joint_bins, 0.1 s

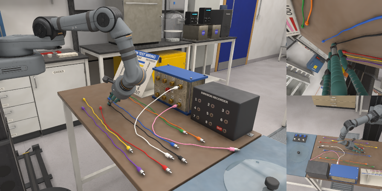R joints 27 26 75 88 9 77 -100, 433 -157 48, 0 77 -64, 1 -64 -77, 28. Torso joints 929. Base. Camera 2 -1072 473, 53 77 -37, 82 -57 0

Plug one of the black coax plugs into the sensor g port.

124 131 127 134 132 122 128 56 128 128 128 128
